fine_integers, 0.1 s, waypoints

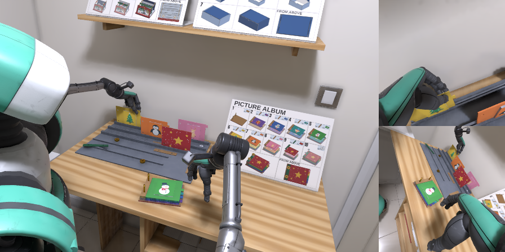R 481 19 168, -1 -2 -100, 6 100 -2, 86, tips 16 -4 124, 24 97 126, 6 97 125, -10 41 66, -21 39 60. L 493 712 112, 33 -15 -93, -66 -74 -12, 0, tips 15 -40 125, 24 -54 126, 7 -54 126, -10 -40 66, -21 -39 60. Base. Camera 147 -502 679, 42 78 -45, 89 -44 8
48138,1936,16763,-899,-31324,270,8582,1550,-361,12435,2374,9694,12553,609,9749,12534,-974,4073,6575,-2141,3889,5955,49320,71211,11171,28575,-11335,5739,0,1542,-4003,12506,2401,-5390,12608,668,-5439,12578,-982,-3980,6635,-2134,-3912,5963,0,0,0

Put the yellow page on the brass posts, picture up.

48089,1935,16822,-899,-31325,270,8550,1555,-354,12438,2370,9707,12551,604,9763,12534,-978,4087,6500,-2091,3920,5966,49314,71189,13307,28559,-11316,5699,22,1734,-5851,11785,2175,-4394,12193,546,-4635,12153,-977,-4006,6147,-2086,-3913,5655,-8,1,-4
